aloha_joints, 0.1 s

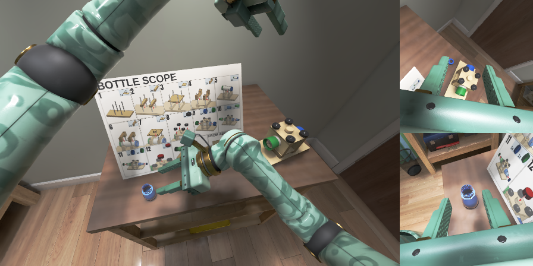R joints 43 11 -46 118 93 -89 -5, 381 108 848, -14 86 -50, 99 16 0, 47. L joints 109 3 -57 71 103 -84 -132, 621 -128 1128, 35 -71 -61, -75 -60 27, 52. Torso joints 191. Base. Head 3 48. Camera 214 4 1221, 67 3 -74, 5 -100 0
[1.905, 0.050, -0.986, 1.247, 1.804, -1.468, -2.310, 0.47, 0.753, 0.187, -0.800, 2.061, 1.627, -1.557, -0.079, 0.43, 0.191, 0.000, 0.000, 0.000, 0.052, 0.833]

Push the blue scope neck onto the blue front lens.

[1.904, 0.051, -0.986, 1.248, 1.805, -1.468, -2.310, 0.47, 0.746, 0.174, -0.809, 2.047, 1.609, -1.551, -0.088, 0.43, 0.191, 0.000, 0.000, 0.000, 0.052, 0.833]
